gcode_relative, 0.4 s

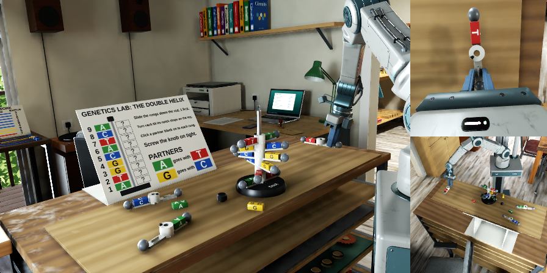R 321 -561 56, 24 -11 -96, -38 -93 1, 17. Camera 182 803 401, 43 -88 -22, -90 -43 -6

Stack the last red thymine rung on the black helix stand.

G91 G1 X52.3 Y87.7 Z47.3 A0.2 B0.0 C-11.7 S0.3
